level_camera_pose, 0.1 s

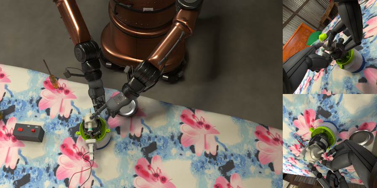R -153 1099 488, 17 9 -98, 12 99 11, 7, tips 13 25 105, 13 53 106, 5 37 62, -8 34 55. L -99 1108 482, -16 97 -16, 81 22 54, 6, tips 19 -59 89, 22 -121 81, 4 -34 54, -8 -32 50. Camera 1273, 1 89 45, 100 -1 0
R462775372517509402512599511007t500500500i500500500m500500500r500500500 L475777370484597484581522554006t500500500i500500500m500500500r500500500

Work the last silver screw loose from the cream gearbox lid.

R462775372517509402512599511008i500501500m500500499 L475778370484597484581522554005t499500500i500500499m500501501
